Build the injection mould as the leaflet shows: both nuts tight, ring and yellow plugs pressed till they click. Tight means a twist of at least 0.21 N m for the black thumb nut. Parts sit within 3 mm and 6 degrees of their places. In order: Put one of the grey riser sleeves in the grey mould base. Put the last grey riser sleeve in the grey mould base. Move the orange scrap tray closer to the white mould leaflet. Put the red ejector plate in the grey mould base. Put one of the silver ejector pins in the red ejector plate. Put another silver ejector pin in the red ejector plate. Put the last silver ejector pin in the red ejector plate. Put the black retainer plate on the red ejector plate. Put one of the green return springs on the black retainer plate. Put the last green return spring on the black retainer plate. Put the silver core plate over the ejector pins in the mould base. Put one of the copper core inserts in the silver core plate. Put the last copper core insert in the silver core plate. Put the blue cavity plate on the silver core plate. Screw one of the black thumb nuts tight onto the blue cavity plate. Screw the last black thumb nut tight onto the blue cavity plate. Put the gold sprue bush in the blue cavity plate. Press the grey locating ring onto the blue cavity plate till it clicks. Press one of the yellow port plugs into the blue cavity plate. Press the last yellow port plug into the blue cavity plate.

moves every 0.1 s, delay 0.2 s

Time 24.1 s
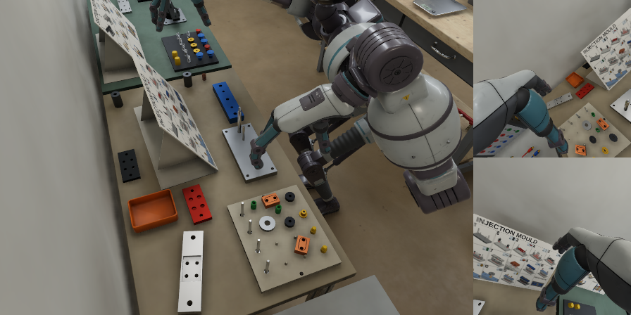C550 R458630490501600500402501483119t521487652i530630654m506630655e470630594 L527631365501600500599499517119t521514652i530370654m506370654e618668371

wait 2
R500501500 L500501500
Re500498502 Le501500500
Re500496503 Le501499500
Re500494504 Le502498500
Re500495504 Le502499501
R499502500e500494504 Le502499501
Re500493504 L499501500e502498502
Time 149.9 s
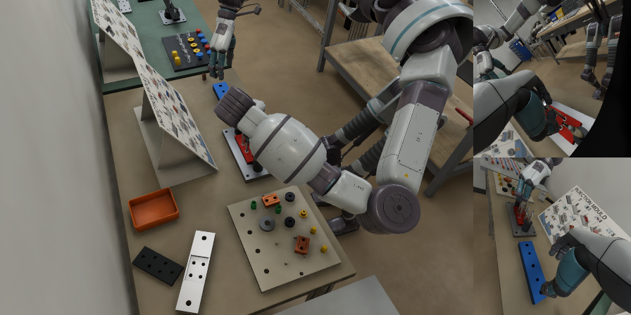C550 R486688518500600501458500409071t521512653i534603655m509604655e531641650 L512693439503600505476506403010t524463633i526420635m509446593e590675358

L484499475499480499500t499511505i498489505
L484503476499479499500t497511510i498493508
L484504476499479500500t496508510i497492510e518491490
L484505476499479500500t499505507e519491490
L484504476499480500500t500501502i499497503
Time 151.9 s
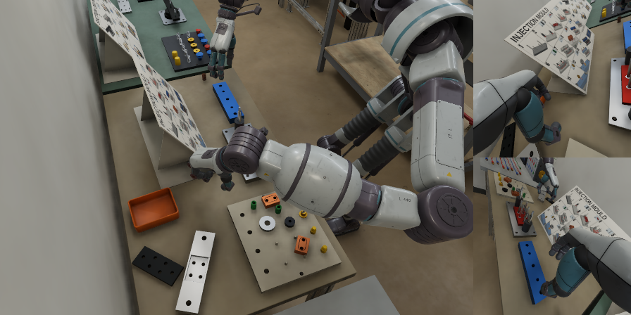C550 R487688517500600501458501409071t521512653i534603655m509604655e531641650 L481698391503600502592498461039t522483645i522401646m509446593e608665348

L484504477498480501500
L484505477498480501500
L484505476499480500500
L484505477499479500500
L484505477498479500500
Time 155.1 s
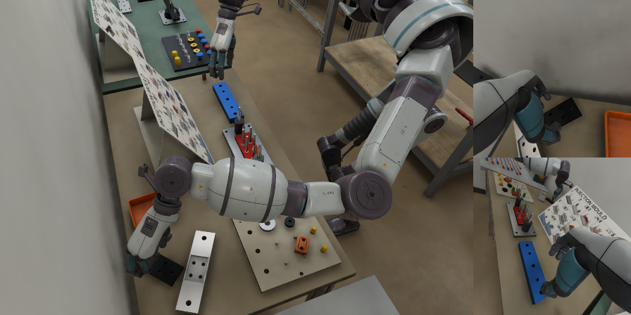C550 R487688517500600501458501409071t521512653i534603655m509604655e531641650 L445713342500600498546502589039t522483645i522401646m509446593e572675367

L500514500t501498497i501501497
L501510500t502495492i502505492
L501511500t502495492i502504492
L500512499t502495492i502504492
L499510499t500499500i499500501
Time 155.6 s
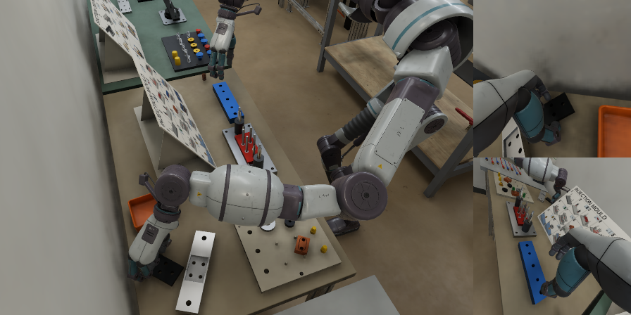C550 R487688518500600500458500409071t521512653i534603655m509604655e531641650 L445721343499600498545502589034t523480640i524405641m509446593e573677368

L499509499t500493502i500509501m500500498
Lt501484501i502518499m500501496
Lt502477497i503524494
Lt502477496m500500496
Lt503477494i504523491m500500496
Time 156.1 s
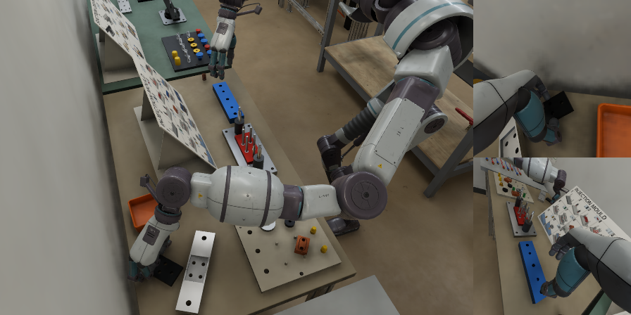C550 R487688518500600500458500409071t521512653i534603655m509604655e531641650 L444722343499600498545502589030t523477637i524407639m509446590e572678368

Lm500500496
Li504522491m500500496
hold
Lm500500496
L500505499
L500499499m500499497
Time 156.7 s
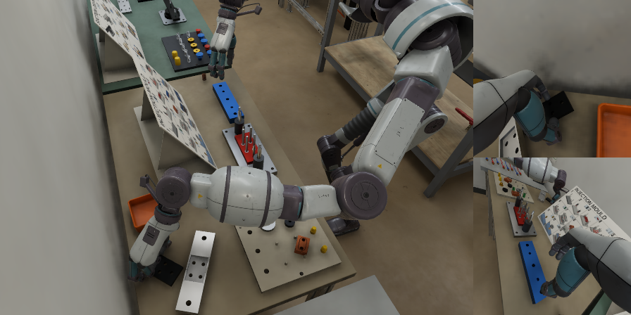C550 R487688518500600500458500409071t521512653i534603655m509604655e531641650 L445722343499600499545502589029t523477636i524407638m509446583e572678368

L500492500
L500485500
L500481500i503520493m500499498
L500478499
L501482500e498491497
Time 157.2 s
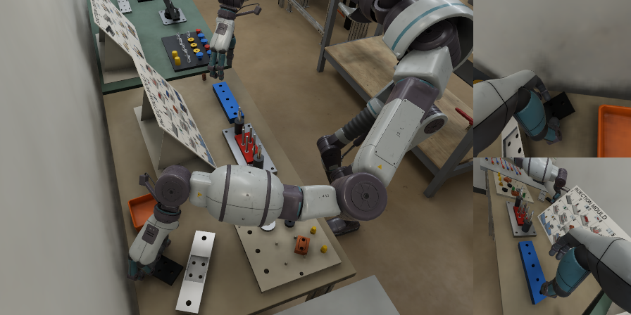C550 R486688517500600501458501409071t521512653i534603655m509604655e531641650 L444719343499600498545502589028t524476638i525409638m509445580e572676368

Le499493497
hold
L499500500
hold
L500497501
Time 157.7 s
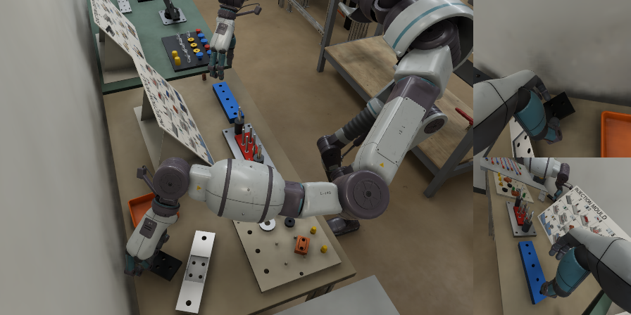C550 R486688517500600501458501409071t521512653i534603655m509604655e531641650 L445713343499600498545502589029t524476638i525409638m509444578e572674367

L502487503
L504474506501501500500t501477492
L511464517501504500500
L519464528501506499500
L526472539500508499500
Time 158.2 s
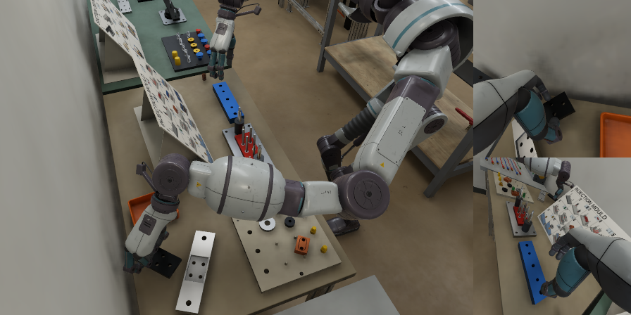C550 R486688517500600501458501409071t521512653i534603655m509604655e531641650 L445706344499600499546501589029t524476638i525409638m509444578e573672365

L529481544501509499500e522498487
L531488547502510499500e522499487
L530488547502511498500
L531490548502511498500
L530487548502510499500
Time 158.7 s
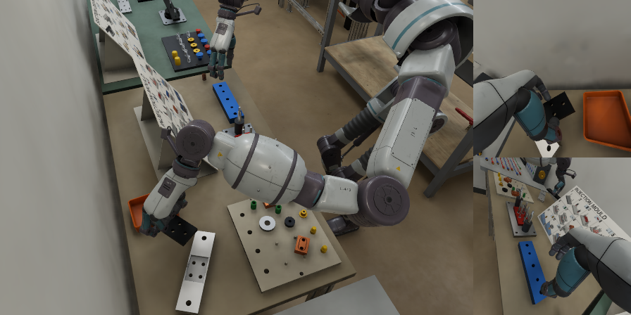C550 R486688517500600500458500409071t521512653i534603655m509604655e531641650 L458695365499600500559501581029t524476638i525409638m509444578e584672359

L531488549502510499500
L531488548502510498500e510498495
L531489548502511498500e509497495
L530489548502511499500e506498497
L530490548502511499500e504501499
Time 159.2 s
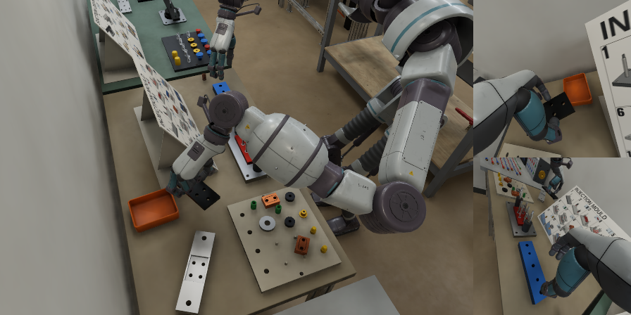C550 R486688517500600500458500409071t521512653i534603655m509604655e531641650 L474689389500600501572499569029t524476638i525409638m509444578e590671356

L531488548502510499500e501501500
L531488548502510499500e498501501
L531489548502510499500e496502502
L530489548502510498500e493503503
L530489548502511499500
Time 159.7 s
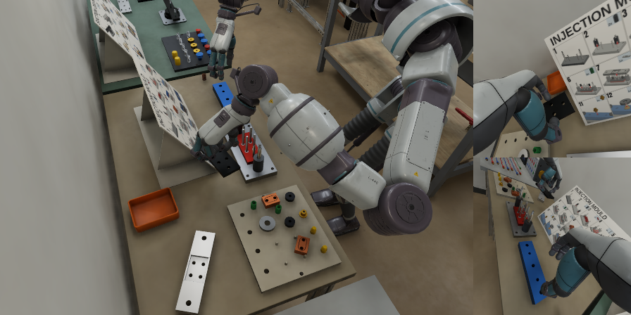C550 R486688517500600501458501409071t521512653i534603655m509604655e531641650 L489684413500600503584498555029t524476638i525409638m509444578e591672356

L530490549502511499500e489495503
L530493548502510499500e488490501
L527505542502509499500e492496502
L521519534502507499500e498509504
L514528522501505499500e504514504
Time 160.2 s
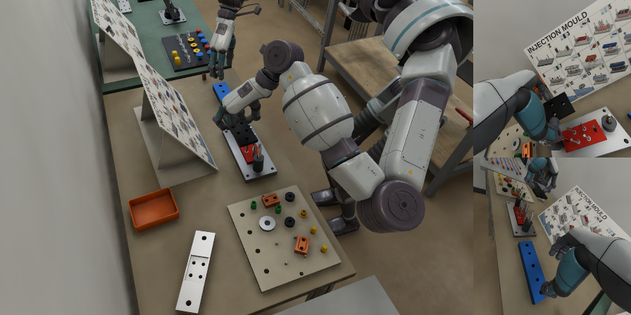C550 R486688517500600501458501409071t521512653i534603655m509604655e531641650 L504680437501600505592497539029t524476638i525409638m509444578e587671357

L507527511501503499500e508512502
L503523504e509509500
L501515501
L500508501
hold
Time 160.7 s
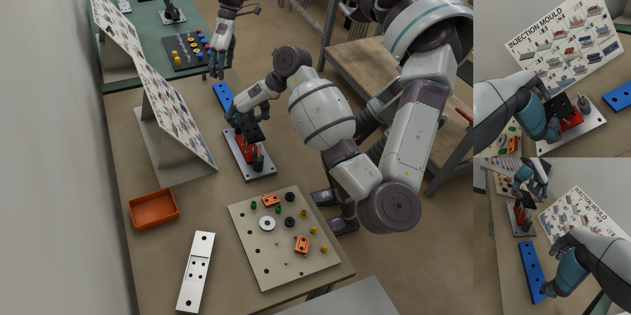C550 R486688517500600501458501409071t521512653i534603655m509604655e531641650 L509692445502600506594496533029t524476638i525409638m509444578e590676358

hold
hold
Li503520494
hold
hold
L500500501499499501500
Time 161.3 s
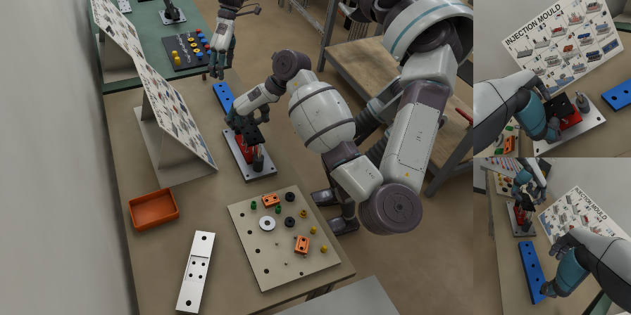C550 R486688517500600501458501409071t521512653i534603655m509604655e531641650 L509693445503600507594495533028t524475638i525408638m509444578e590676358

L499502502498498501500
L499504502
L499505501
L500506500
L500506500
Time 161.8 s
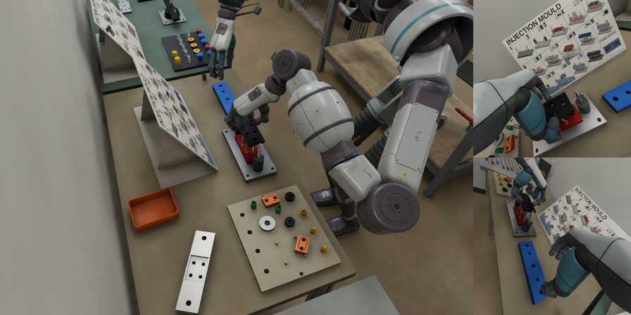C550 R486688517500600501458501409071t521512653i534603655m509604655e531641650 L508694445502600505594497535028t524475638i525408639m509444578e589677359

hold
hold
hold
hold
hold
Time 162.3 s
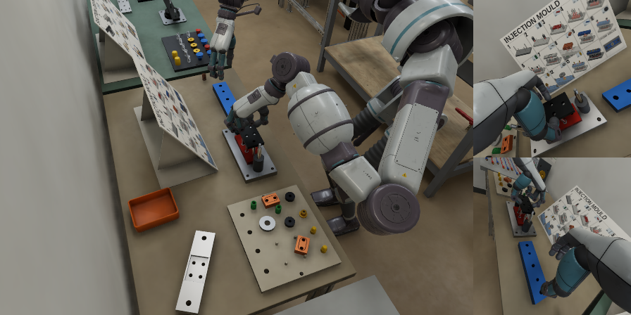C550 R486688517500600501458501409071t521512653i534603655m509604655e531641650 L508696445502600505594497535028t524475638i525408639m509444578e590678359

L501506500
L501513500
L500517500
L499516499
L500517500
L500517500
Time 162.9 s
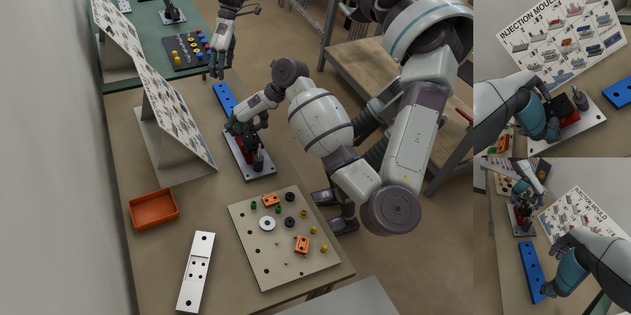C550 R486688517500600501458501409071t521512653i534603655m509604655e531641650 L508702445502600505594497535028t524475638i525408639m509444578e592680359

L500517500
L500516499e506502499
L500514500e505501499
L500509500
L500505500
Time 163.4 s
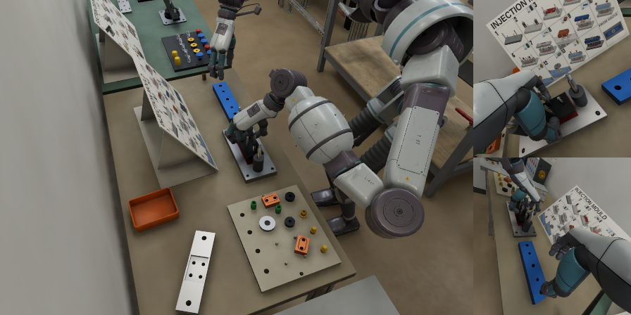C550 R486688517500600501458501409071t521512653i534603655m509604655e531641650 L508710445502600505594497535028t524475638i525408639m509444578e595683359

hold
hold
hold
L500501500t501488496i501511497
Lt501500500i500501500
L500501500t500501501i500500501
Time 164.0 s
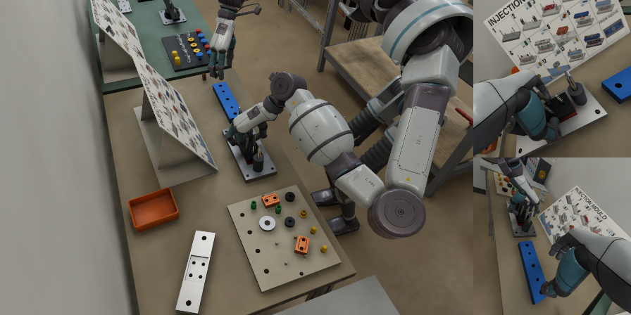C550 R486688517500600501458501409071t521512653i534603655m509604655e531641650 L508712445501600505594497535028t524475638i525408639m509444578e596683359

Lt499501502i500499503
Lt497501503i499498503
Lt497501504i499498504
Lt497503507i499497507
hold
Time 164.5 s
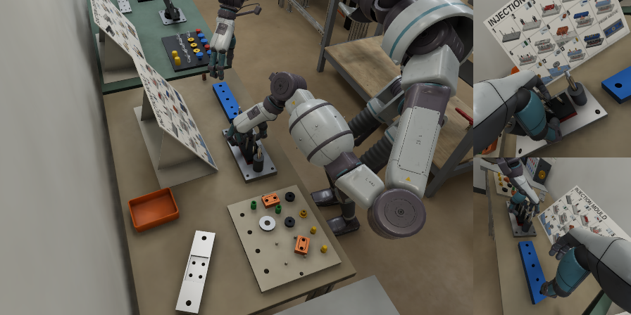C550 R486688517500600501458501409071t521512653i534603655m509604655e531641650 L508712445501600505594497535031t523477640i524406642m509444578e596683359

Li499498505
Lt501501501i500501500
Li500501498
L500494500t502500499
L500484500
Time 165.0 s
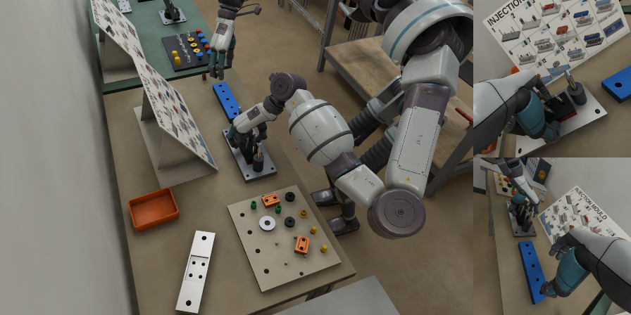C550 R486688517500600501458501409071t521512653i534603655m509604655e531641650 L508712445502600505594497535035t521480647i523404648m509444578e596683359

L500471500
L500461500
L500454500e480483500
L500454500t500502500i500499500m500501506e478482502
L500460500t499503500i499498500m500501507e481484502
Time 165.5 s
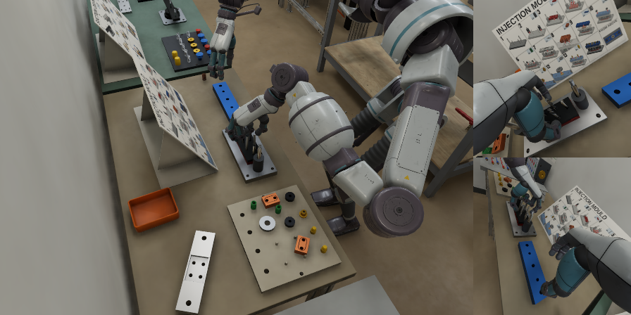C550 R486688517500600501458501409071t521512653i534603655m509604655e531641650 L508700445501600505594497535035t523480646i523404647m509444578e591679359

L500471501i499497500m500499509e486484500
L500483500m500500508e491485498
L500493500t500501499m500500507e496491498
hold
hold
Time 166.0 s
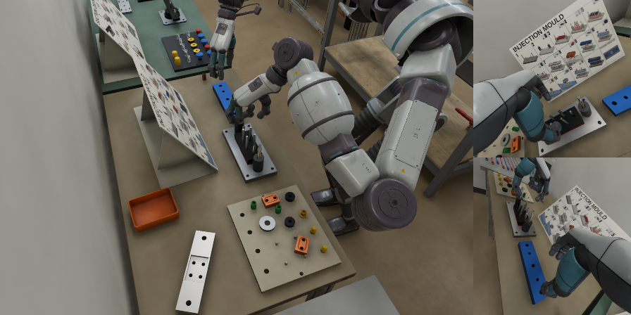C550 R486688517500600501458501409071t521512653i534603655m509604655e531641650 L508685445501600505594497535039t522482646i522402647m509445589e585672358

Lm500500501
Li500499500
Lt500503502i501495503m500500505
Lt501511506i503485507m499498525
Lt500522508i505477508m498473551
Lt497524506i507479505m499434555
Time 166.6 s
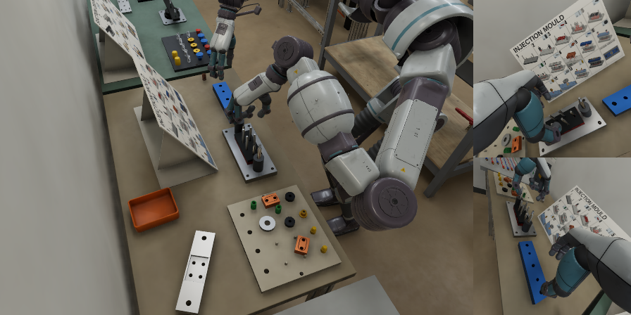C550 R486688517500600501458501409071t521512653i534603655m509604655e531641650 L508685445502600505594497535046t522487647i523395650m509446600e585672358

Lt498518501i507486500m501435536
Lt502509499i507493499m503452512
Lt501504499m502478500
hold
hold
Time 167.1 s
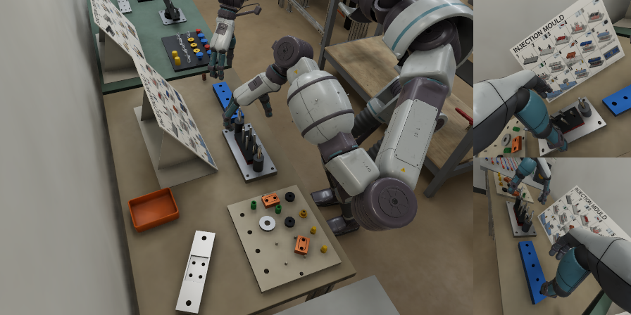C550 R486688517500600501458501409071t521512653i534603655m509604655e531641650 L508685445502600505594497535119t522512652i533370654m509375655e585672358

L500495490500503500500t500492501i500505501m500504500
L501493479500507500500t500489501i500509501m500508500
L502498463499513501500t500487501i500511501m500511500
L503509454499517501500t500489500i500510500m500511500
L503514447499518501500t500489500i500510500m500511500e576467468
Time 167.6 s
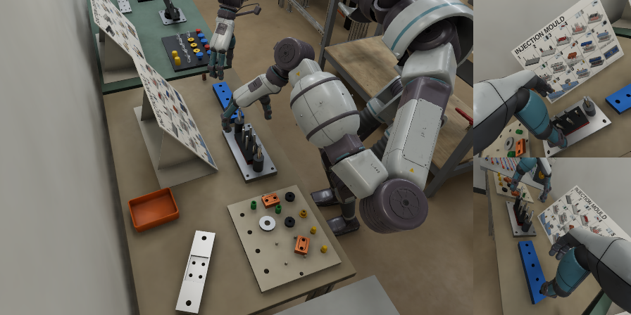C550 R486688518500600500458500409071t521512653i534603655m509604655e531641650 L509683438502600504596497526104t522503653i534379655m509378654e594668353

L503516446500519501500t500489500i500510500m500511500
L503515446500519502500t499488500i500511500m500511500
L503516447500519502500t500488500i500511500m500511500
L503516447499519501500t500489500i500510500m500511500
L502515447499518501500t500490500i500510500m500511500
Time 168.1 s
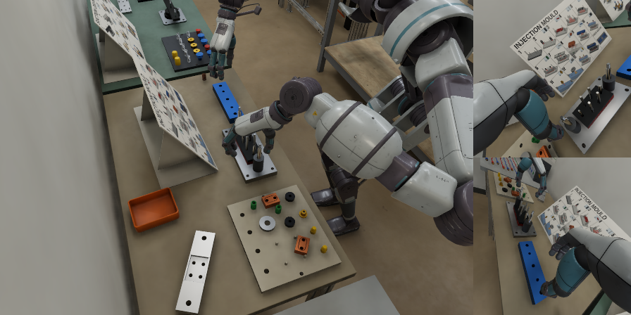C550 R487688517500600500458500409071t521512653i534603655m509604655e531641650 L510691413502600501600498494070t521486653i534396655m509395655e627650342

L502514450500517501500t500492500i500510500m500512500
L502513455500515501500t500492500i500511500m500512500
L502512463500513501500t500492500i500511500m500511500
L501511471499510501500t500491500m500505500
L501510480499507500500t500492500i500506500m500505500
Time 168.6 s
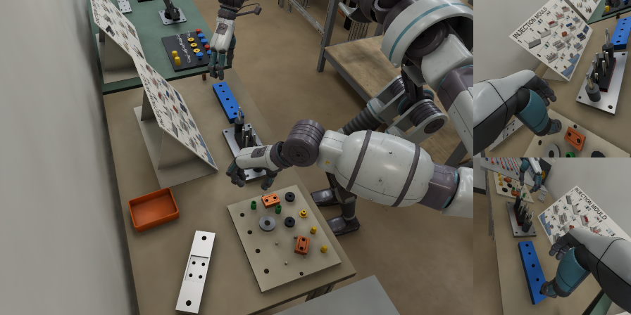C550 R487688517500600500458500409071t521512653i534603655m509604655e531641650 L512697389500600500594500466040t521473653i534412655m509413655e642638340

L501508488500504500500t500497500i500505500m500504500
L501505494500502500500t500501500i500502500m500501500
Lt500494499i499505499m500504499
Lt500499500i500501500m500501500
Lt500497499i500503499m500502499
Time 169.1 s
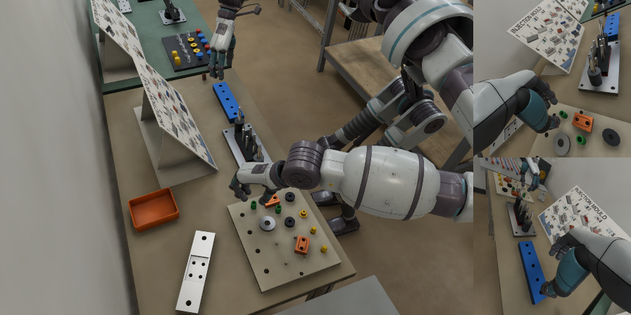C550 R486688517500600501458501409071t521512653i534603655m509604655e531641650 L512700383500600500591500459028t521467653i534419655m509418654e643636341

Lt500501500i500499500m500500501
Li500499500
hold
hold
Lm500500499
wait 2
L501508504500500499500
L503516507
L503523507501500499500
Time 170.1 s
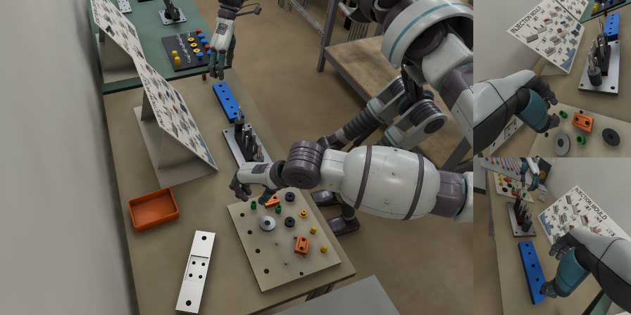C550 R487688517500600501458501409071t521512653i534603655m509604655e531641650 L512701384500600499591499459025t521465653i533420655m509420654e643637340

L501523503t500499500i500502500m500501500
L500519501t500496500i500505500m500504500
L500512500t500492500m500508500
L500505500t500491500i500505500m500504500
Lt500497500i500505500m500504500
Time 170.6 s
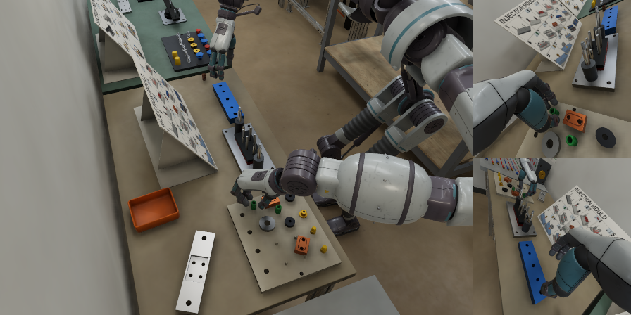C550 R486688517500600501458501409071t521512653i534603655m509604655e531641650 L513711386501600500591499459018t522461653i533423655m509423654e642640341

Lt500497500i500505500m500504500
Lt500495499i500503499m500504499
Lt502482494i499508497m499509496
Lt502478492i498509496m499509495
Lt502483494i498508497m499508497
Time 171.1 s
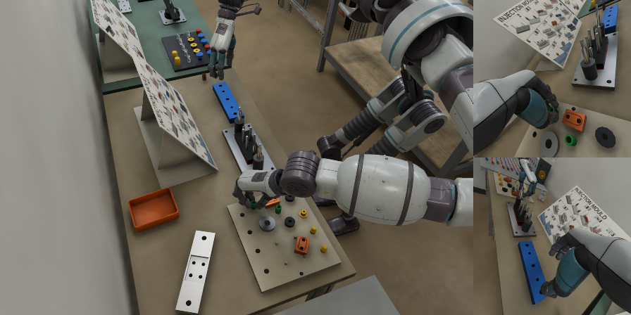C550 R486688517500600501458501409071t521512653i534603655m509604655e531641650 L513711386501600500591499459006t522455653i534429654m509428654e642640341

Lt501485495
Lt501486495
L500496500t501486495m500507497
L500489500t501487496i499507498m500506497
L500483500t500488496
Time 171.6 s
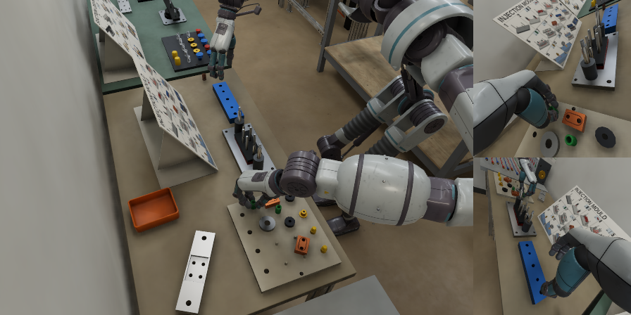C550 R486688517500600501458501409071t521512653i534603655m509604655e531641650 L513711386501600500591499459004t522454652i533429654m508429654e642640341

L500481500t500489497
L500485500i499506498m500505498
Lt500490497
Lt500490497i499505498
L500500500t500491497i499504498m500504498
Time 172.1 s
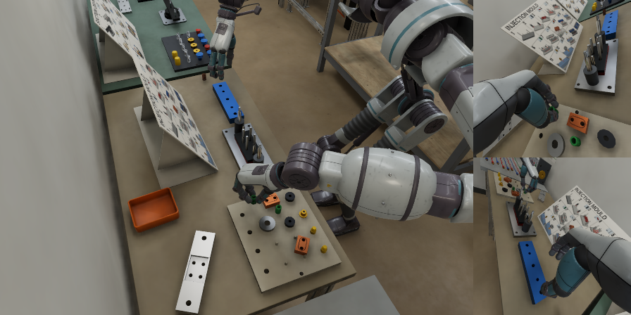C550 R487688518500600501458500409071t521512653i534603655m509604655e531641650 L513704386501600500591499459005t522454653i533429654m509429654e643638341

Lt500492497
L500497501t500493498i499503499
L500487501t500492497i499504499
L500473503t500490497i499505499m500505498
L499459509500498500500
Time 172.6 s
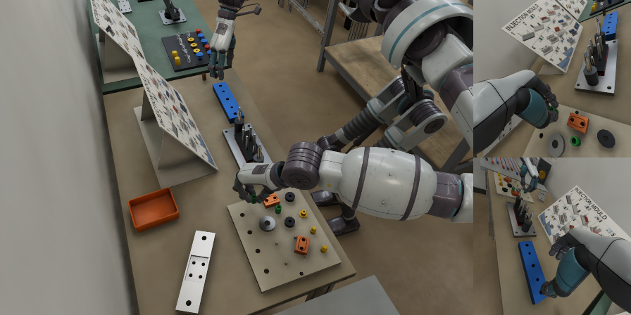C550 R486688517500600501458501409071t521512653i534603655m509604655e531641650 L513702386501600500591499459006t521454653i533429654m509428654e643637341

L498454519500495500500
L496463535500490500500i499505498
L495477548500487500500t501489497i499506498m500506498e474521501
L494487556500485500500t501487496m500507497e465528502
L494490558499485500500t501486495i499506498e454532505
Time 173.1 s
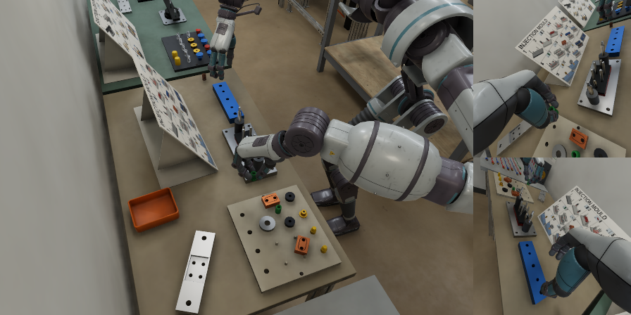C550 R487688517500600501458501409071t521512653i534603655m509604655e531641650 L512685398501600500595499470005t521454653i533429654m509428654e638640340

L494491558499484500500t501487496m499507497
L494491558500484500500t501488496
L494491558500484500500t500489496m499506497
L495491559500485499500i499505498
L494491559499485499500
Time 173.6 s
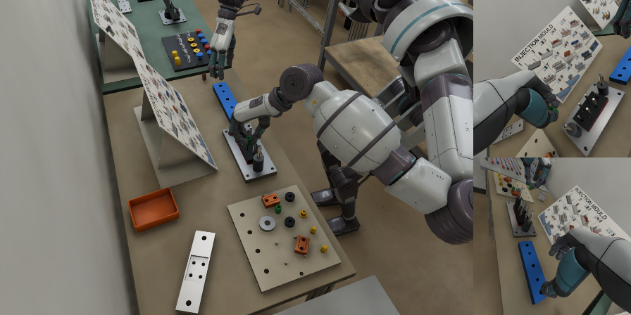C550 R487688517500600501458501409071t521512653i534603655m509604655e531641650 L509680427501600500600499497005t522454652i534429654m509429654e611658345

L494494557499485500500
L495508548499487500500t501487496i499506498m500507497
L497523536499491499500t501486495i498507497e461519528
L499532521499495499500t501485495
L500530509
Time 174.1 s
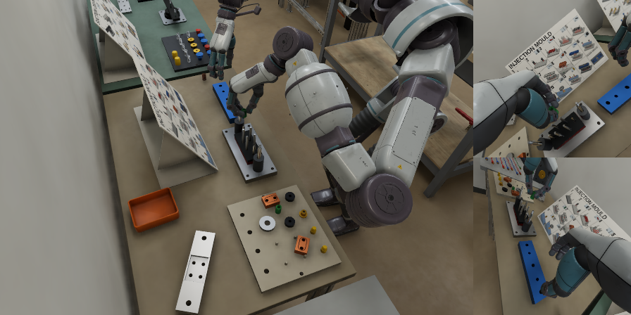C550 R486688518500600501458501409071t521512653i534603655m509604655e531641650 L506681452501600500598499521005t521454652i534429654m509429654e578671362

L501524502500499500500m499508497
L500516500i499507498
L500509501t501489497i499505499m500506498
Lm500506497
Lt500490497
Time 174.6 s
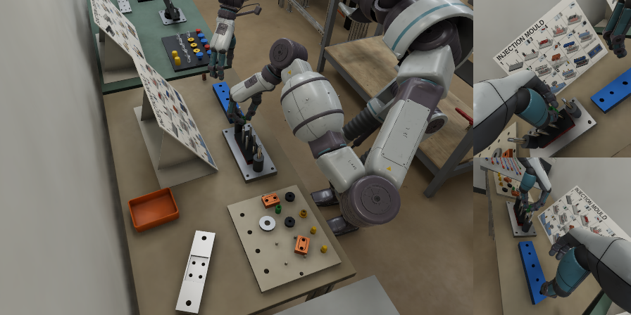C550 R487688517500600501458501409071t521512653i534603655m509604655e531641650 L506691454501600499597499523004t521454652i533429654m508429654e579676363

Lt500491497m500505497
Lt500492497i500504498m500504498
hold
Lt500492498
Lt500491497i499504499m500505498
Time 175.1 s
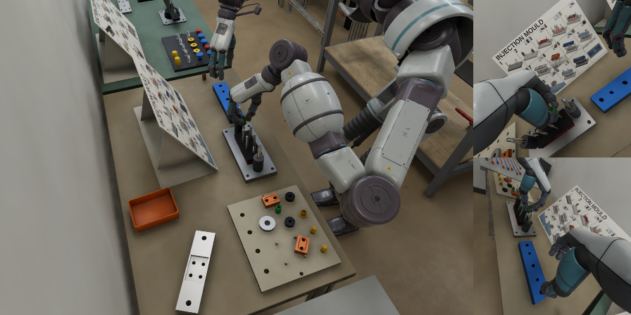C550 R487688517500600501458501409071t521512653i534603655m509604655e531641650 L506691454501600499597499523005t521454652i534429654m509429654e579676363

Lt500488496i499505498m500506497
L500502500
L501506499500500501500
L501510499
L501512499501500501500t501488496m499507497
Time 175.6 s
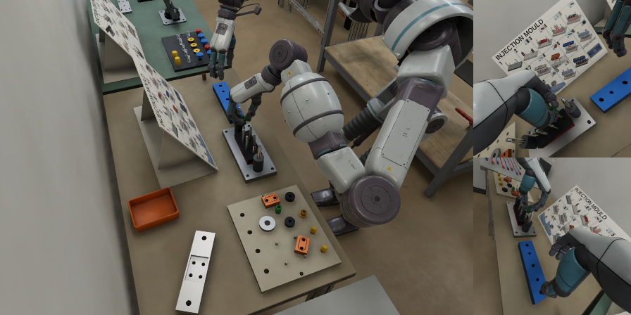C550 R486688517500600501458501409071t521512653i534603655m509604655e531641650 L506692454500600499597500523005t521454652i534429654m509428654e580677363

L500515500i498506498
L500521500
L500523500e509506498
L500518500
L500510500
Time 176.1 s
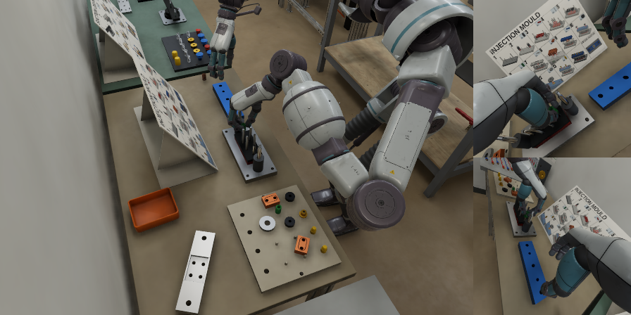C550 R486688517500600501458500409071t521512653i534603655m509604655e531641650 L506701454500600500597500523005t522454652i533429654m508429654e584680363

L500504500
hold
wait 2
L500501500t500494498i499503499m500503499
Lt500499500i500501500m500501500
Lt500501500i500499500m500499500
